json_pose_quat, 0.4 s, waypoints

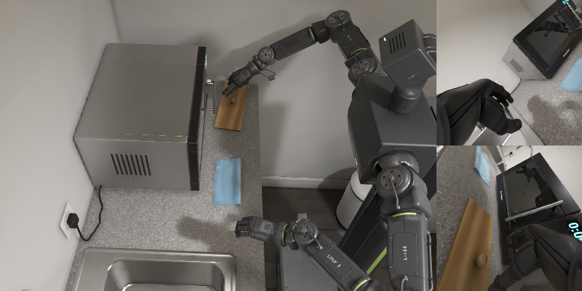R 494 -458 997, 44 -16 -88, 64 74 18, 81, tips 12 -11 103, 20 89 104, 5 90 105, -9 33 59, -18 32 51. L 444 225 1063, 44 -16 -88, -83 30 -47, 32, tips 13 -17 105, 18 -62 105, 3 -62 105, -10 -62 102, -23 -64 92. Camera 523 769 2133, 2 -63 -78, -100 -4 1
{"right": {"position": [0.494, -0.458, 0.997], "rotation": [0.240, 0.357, 0.902, 0.006], "gripper": 0.081, "thumb": [0.012, -0.011, 0.103], "index": [0.020, 0.089, 0.104], "middle": [0.005, 0.090, 0.105], "ring": [-0.009, 0.033, 0.059], "little": [-0.018, 0.032, 0.051]}, "left": {"position": [0.444, 0.225, 1.063], "rotation": [0.140, -0.558, 0.794, -0.197], "gripper": 0.032, "thumb": [0.013, -0.017, 0.105], "index": [0.018, -0.062, 0.105], "middle": [0.003, -0.062, 0.105], "ring": [-0.010, -0.062, 0.102], "little": [-0.023, -0.064, 0.092]}}

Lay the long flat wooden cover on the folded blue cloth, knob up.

{"right": {"position": [0.494, -0.458, 0.978], "gripper": 0.059, "thumb": [0.013, 0.004, 0.105], "index": [0.020, 0.072, 0.105], "middle": [0.005, 0.076, 0.105], "ring": [-0.009, 0.034, 0.056], "little": [-0.018, 0.033, 0.050]}, "left": {"thumb": [0.012, -0.016, 0.104], "middle": [0.004, -0.061, 0.105], "ring": [-0.010, -0.061, 0.102]}}
